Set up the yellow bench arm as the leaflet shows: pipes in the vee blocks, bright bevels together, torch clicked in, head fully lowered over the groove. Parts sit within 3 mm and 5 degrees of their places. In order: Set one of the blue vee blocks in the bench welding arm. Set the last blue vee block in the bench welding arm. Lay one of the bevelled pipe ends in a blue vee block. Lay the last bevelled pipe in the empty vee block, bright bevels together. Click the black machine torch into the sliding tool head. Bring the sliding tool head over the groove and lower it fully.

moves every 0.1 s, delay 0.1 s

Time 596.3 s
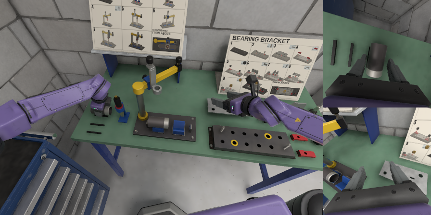C553 R562624358466558574591500541070e632573253 L426654366472593524512479597060e398577286 E489552

L498505501
hold
hold
hold
L500499499500500500460
L500499499500500500460
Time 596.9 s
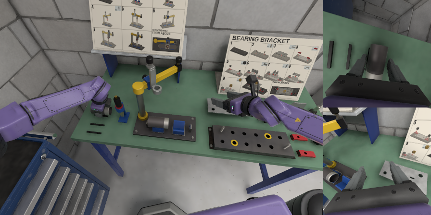C553 R562624358466558574591500541070e632573253 L425656367472593524513479597060e398578286 E489552

L500500500500500500460
L500500500500500500490
L500494500500500500490
L500485500500500500490
L500476501
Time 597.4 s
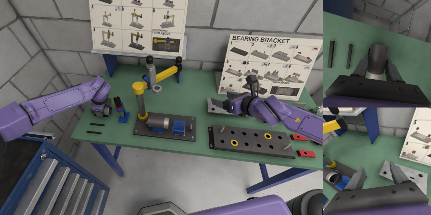C553 R562624358466558574591500541070e632573253 L425655366472593524513479597048e398578286 E489552

L500473500
L500478499
L501486499
hold
hold
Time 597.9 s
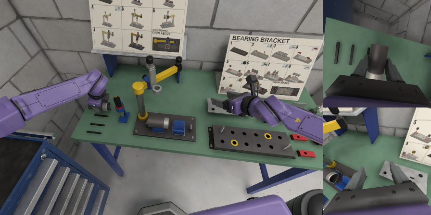C553 R562624358466558574591500541070e632573253 L425647367472593524513479597048e397574285 E489552

hold
hold
L504484509501506501500
L507469518503512503500
L512452528505518505500
L514446531505521506500
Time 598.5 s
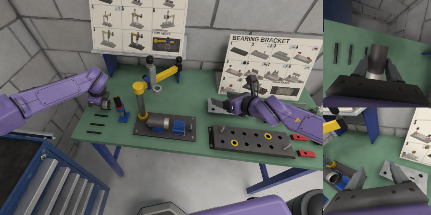C553 R562624358466558574591500541070e632573253 L426643369473593526518478596048e398572286 E489552

L515442534506522506500
L516441535506522506500
L516442534506522506500
L518443532505523506500
L520446527504523507500
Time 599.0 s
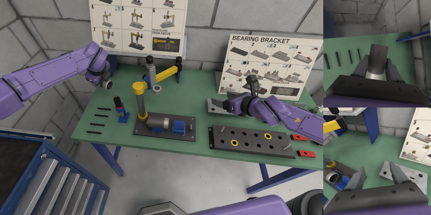C553 R562624358466558574591500541070e632573253 L432620383476588541548474584048e404563288 E489552

L523450521504523508500
L525453517504522508500
L527456514503522508500
L528459512502522508500
L530463510502523508500
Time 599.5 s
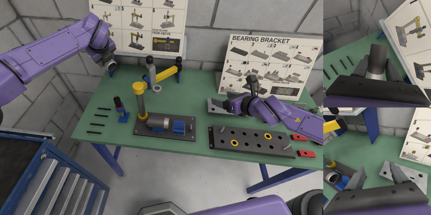C553 R562624358466558574591500541070e632573253 L442600393482583552576477561048e411555290 E489552

L533470506501523508500
L536476503501523508500
L538480500500523508500
L539483498500523508500
L539486496500522508500
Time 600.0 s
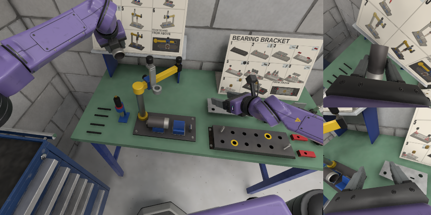C553 R562624358466558574591500541070e632573253 L456588395491581558594487532048e418551292 E489552

L541489493500523507500
L541492491500523507500
L541494489500523507500
L541496489501523507500
L542497488501523507500
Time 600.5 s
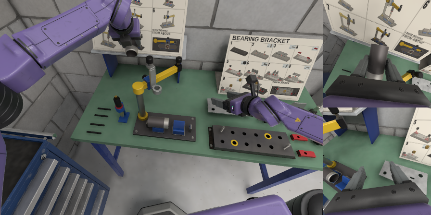C553 R562624358466558574591500541070e632573253 L473584393502581558600498499048e424549292 E489552

L541498487500523507500
L540498486500523507500
L538499484501523506500
L537501482502523506500
L536502481502523506500
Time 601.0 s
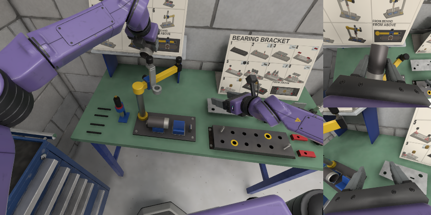C553 R562624358466558574591500541070e631573253 L490583387513582556594509466048e429549293 E489552

L536503480502523506500
L536503481502523506500
L536503480502523506500
L535505479502523506500
L532507478502523506500
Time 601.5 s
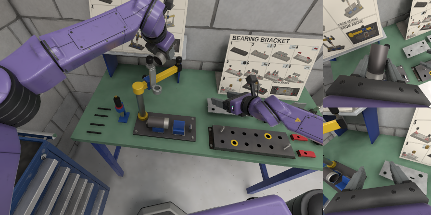C553 R562624358466558574591500541070e632573253 L505585380524582552576518437048e431550294 E489552

L530513476502524505500
L526517475501524505500
L524521474501523506500
L523522473501523506500
L523523472501523506500
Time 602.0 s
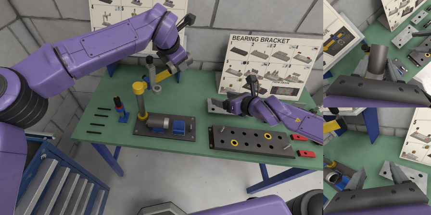C553 R562624358466558574591500541070e632573253 L518591370534583544548525416048e433552295 E489552

L521526471500523506500
L514536469497522506500
L506547467495520506500
L498557466493518506500
L493561466491516506500
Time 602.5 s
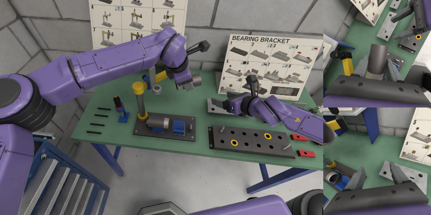C553 R562624358466558574591500541070e631573253 L525605358538587531516526405048e433558296 E489552

L491562466491515507500
L490561466491514507500
L491554470492512506500
L493543475493510505500
L495526485
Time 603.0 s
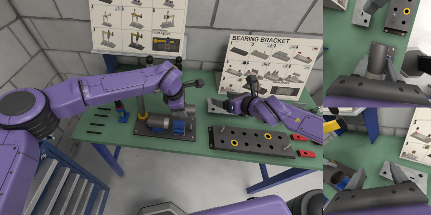C553 R562624358466558574591500541070e631573253 L522631344534593511493515401048e430568297 E489552

L498512492
hold
hold
hold
L498506500500501500500
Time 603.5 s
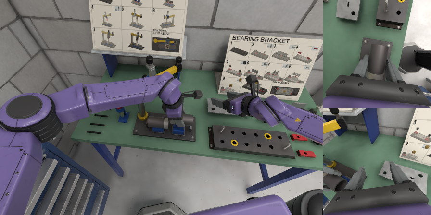C553 R562624358466558574591500541070e631573253 L521638340532594506487511401048e431571297 E489552

L496514500
L496520500
L497519500
L498516500
L499513500
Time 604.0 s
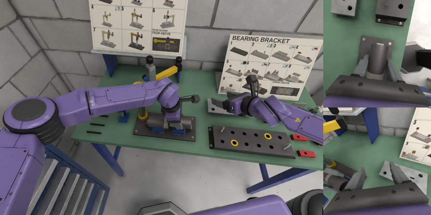C553 R562624358466558574591500541070e632573253 L520644340532595506486511401048e431574297 E489552

L500511500
L500509500
hold
hold
hold
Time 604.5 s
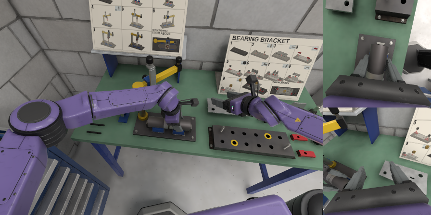C553 R562624358466558574591500541070e632573253 L520648340532595506487511401048e431576298 E489552

L500500500
hold
hold
L500501500499500500514
L500501500499500500512
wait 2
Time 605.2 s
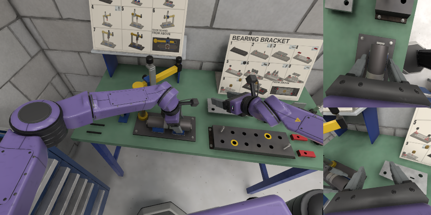C553 R562624358466558574591500541070e632573253 L520649340532595505487510401060e431577298 E489552

R490500499500500500503 L498491499
R474501498 L495476498500499499500
R456502496500499500492 L483465495501497498504
R442503495 L465465491501494495500
R435503493501499500500 L450471486501492493500e433492482
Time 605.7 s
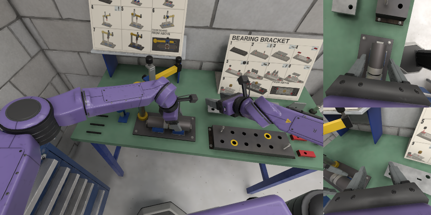C553 R553624358466558574591500542065e631574258 L517641339533594506489511401064e428573297 E489552

R432503492501499500500 L441475484501490491500e426496474
R432502490501499500495 L438476483501490491500e427499467
R433502489e470512560 L438476485501489491500e431498460
R434502487500499500497 L438477487500489491500
R434502485 L437478491500488491500
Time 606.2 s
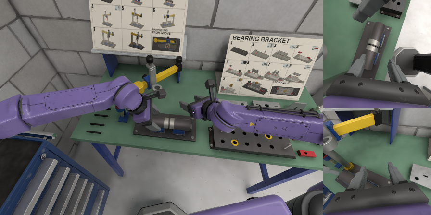C553 R525625354465557574590500543057e623577282 L493630333543589514505514401064e399570287 E489552

R434500483500500500497 L436478494500488490504
R434499482501500500500 L435478497501487490500
R435499480501500501500e441509547 L435478501501487490500
R436498480e437509541 L435479505501486490500
R435497481501499501500 L435480510501485489500
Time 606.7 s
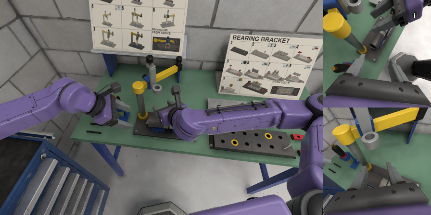C553 R498625347464557574590500543054e603581306 L467620332552582524525513404068e377571265 E489552

R435497484 L435482514501484489500
R434497490 L434483516501483488500
R434497498501500501500 L434485518501483487505
R439497505 L434487519501483487500
R449498509501499501500 L434489520501483488497
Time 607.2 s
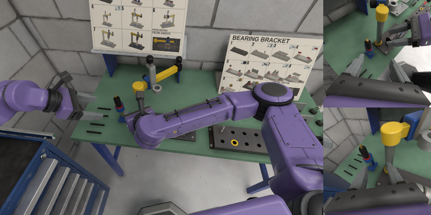C553 R470625343464555575590500544054e574583318 L439613338558571539548508413073e368573244 E489552

R464498509 L434492519501484489500
R481499506 L434495519501484491500
L438497517501486494500
L446499514501488496500
R501500501 L462500510501492498500
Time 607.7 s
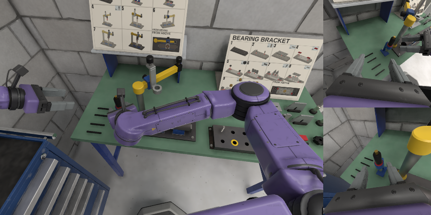C553 R458624346463555575590500544054e560584320 L412610346557563553567501426070e366574235 E489552

L479501505
L492500502500498500500
hold
hold
hold
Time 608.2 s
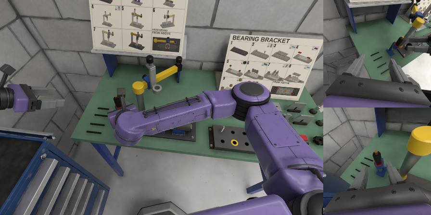C553 R458624346463555575590500545054e560584320 L404610348555562556571500430070e366574233 E489552

R496502511
R492505521501500500500
R489509527
R489510525501500500484
R491509520500500500500
R493507514
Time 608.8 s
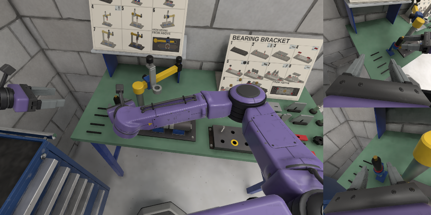C553 R455627354463554575590499544054e558586319 L404610348555562556571500430070e366574233 E489552

R496504508
hold
hold
hold
R500500500500500500462
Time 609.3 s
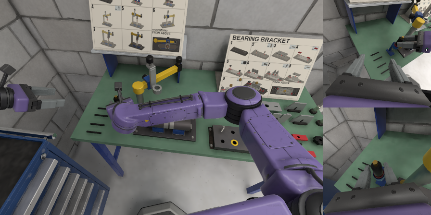C553 R453628358463554575590500544038e556587319 L404610348555562556571500430070e366574233 E489552

hold
hold
hold
R500493500
R500481500
R500466500e503485503
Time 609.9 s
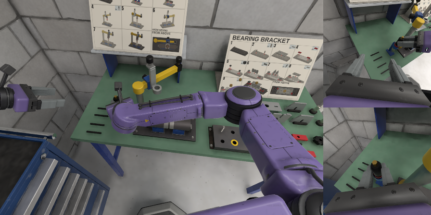C553 R453628357463555575590500544026e556587319 L404610348555562556571500430070e366574233 E489552

R500457500e502481503
R500452499e503478503
R500451499e500478502
R500454500e502477502
R500460500
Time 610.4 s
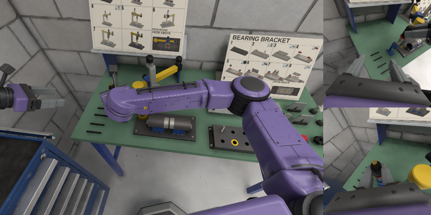C553 R453610357463555575590500544026e557579320 L404610348555562556571500430070e366574233 E489552

R501470500
hold
hold
R500498500
R500499500
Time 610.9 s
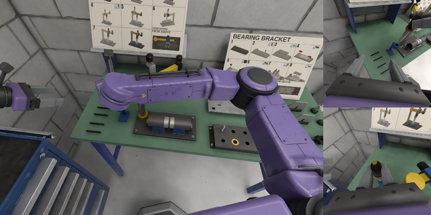C553 R453599357463555575590500544026e557572321 L404608348555562556571500430070e366573233 E489552

hold
R502498498500499500500 Le500495501
R511491490499496499500
R523483482497493498500
R535475474496490498500
R542469472495489498500
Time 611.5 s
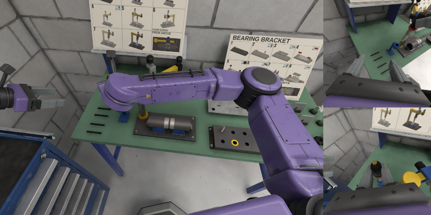C553 R456598355461556573588499548026e561572320 L404610348555562556571500430070e366574233 E489552

R546464476497490498500
R548462483498491499500
R549460494500491500500
R550461504502491501500
R550467516503491502500
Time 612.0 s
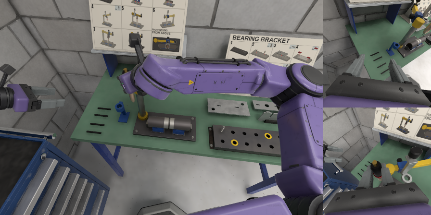C553 R474584346452560564580500560026e583567316 L404610348555562556571500430070e366574233 E489552

R549475525504490503500
R541488529504492503500
R532497528503494503500
R519502519
R509501510501499501500
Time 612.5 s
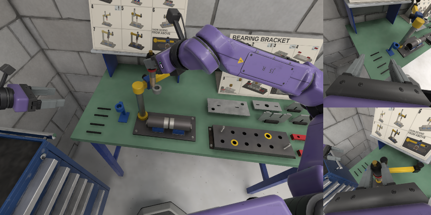C553 R493575355442555560572500569026e603570306 L404610348555562556571500430070e365574233 E489552

hold
R500499500
hold
hold
R500508499
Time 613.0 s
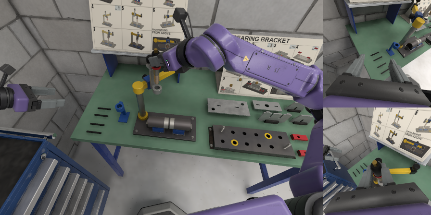C553 R495576357441554560571500570026e605571304 L404610348555562556571500430070e366574233 E489552

R500517499e502509499
R500525498500501501500e504514497 Le500501500
R501528499500501502500e506516495
R501527499502500504500
R501527499503500505500
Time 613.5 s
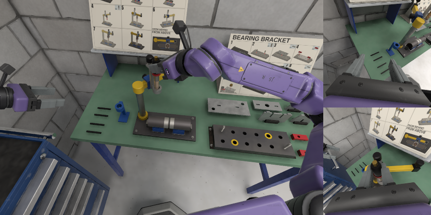C553 R495584357441553561572501569026e606575303 L404610348555562556571500430070e366574233 E489552

R500525499
R499523499
R498516500
hold
hold
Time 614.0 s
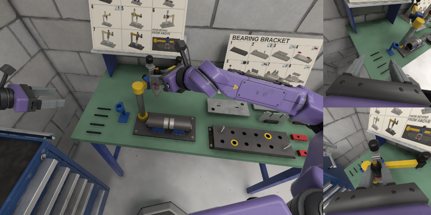C553 R495594357439550562572501570026e608580301 L404610348555562556571500430070e366574233 E489552

hold
R498507500499500499500
R498514500497500497500
R498518500
R499515500
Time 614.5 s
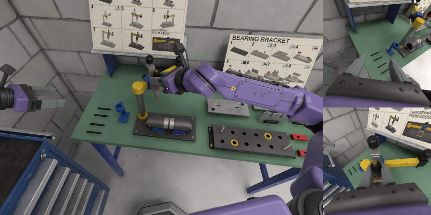C553 R495597357441552561572501569026e608581301 L404610348555562556571500430070e366574233 E489552

R500512499
R500510499500499500500
hold
hold
R499506499
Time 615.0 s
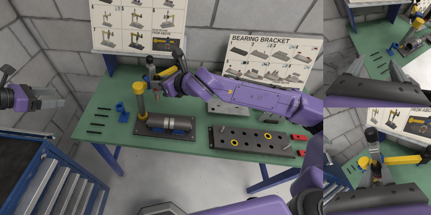C553 R495600358441552561572500570026e608582301 L404610348555562556571500430070e366574234 E489552

hold
hold
R499502499
R499499499
R499498499
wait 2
R499498499499500500520
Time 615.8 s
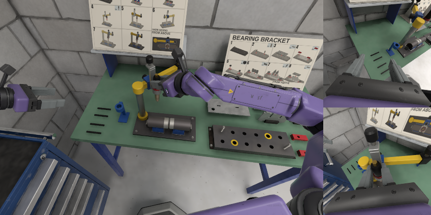C553 R495600357441553561572500570026e608582301 L404610348555562556571500430070e366574233 E489552

hold
hold
hold
R500499501
R499487503499500499500
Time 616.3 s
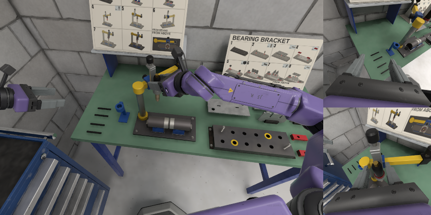C553 R495600357441553560572501570046e608582301 L404610348555562556571500430070e366574233 E489552

R497474505499500498500
R495462507498500497500e488486512
R493459509498500497500
R491464510498500497500
R490474512
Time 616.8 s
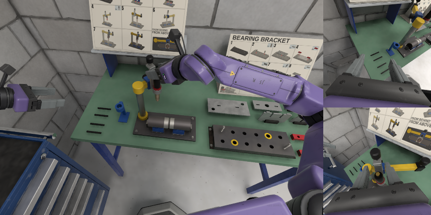C553 R493587360442556559572500570046e604577305 L404610348555562556571500430070e366573233 E489552

R488484513
R487492513
R490496510
hold
hold
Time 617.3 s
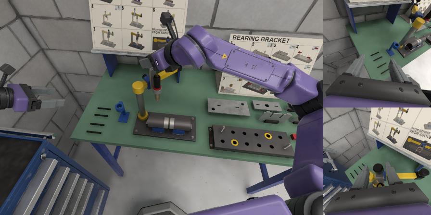C553 R489582365443558559572500570046e597573310 L404610348555562556571500430070e366573233 E489552

R501499500500500500490
hold
R500500500
hold
R500500500500500500464
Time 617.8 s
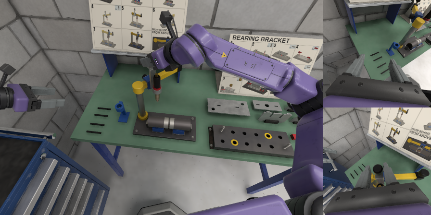C553 R489581365443558559572500570036e597573310 L404610348555562556571500430070e366573233 E489552

hold
hold
hold
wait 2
R500500495500505500500
R501500493500511500500
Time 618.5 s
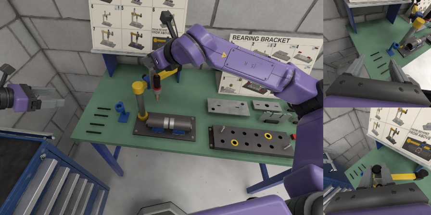C553 R489581365443558559572500570025e597573310 L404610348555562556571500430070e366573233 E489552

R502500490500517500500
R503500489500519500500
R502500488500520500500
R502500487500520500500
R501500486500521500500
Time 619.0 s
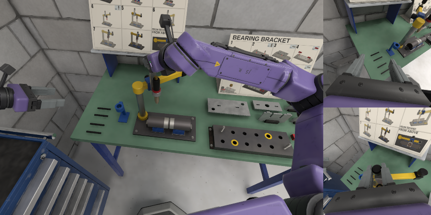C553 R490581363458557570586500552026e594569311 L404610348555562556571500430070e366573233 E489552

R501500486500521500500
R500500486499521500500
R499500486499520500500
R498500486499518500500e472482507
R498500487499516500500
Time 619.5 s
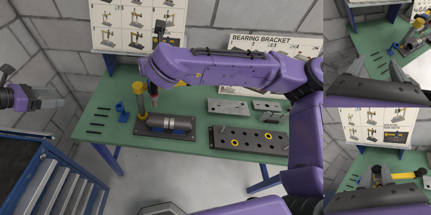C553 R491581359482557580597500522026e584561314 L404610348555562556571500430070e366573233 E489552

R497500488499513500500
R497500489499510500500
R497500490499508500500
R499500490499506500500
R509500490
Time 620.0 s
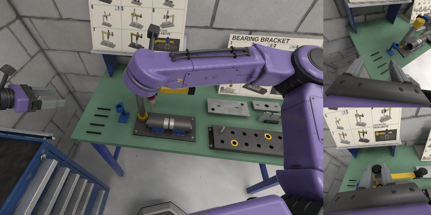C553 R491582356498557582600500502026e575555316 L404611348555562556571500430070e365574233 E489552

R522500491
R534500492
R541500491
R539500492
R535500492 L503498499
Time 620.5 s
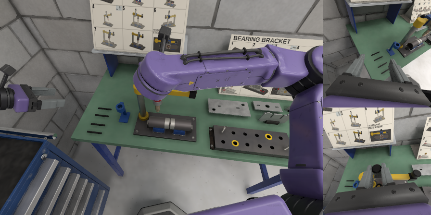C553 R500582354500557582600500500025e584555313 L404611348555562556571500430070e366574233 E489552

R527500494
R520500494
L500499498
R507500496
hold
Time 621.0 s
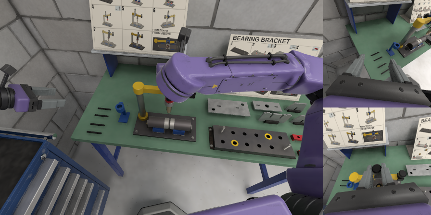C553 R509582352500557582600500500025e593557310 L404611348555562556571500430070e366574233 E489552

hold
L501499499
hold
R503500496
R504500495
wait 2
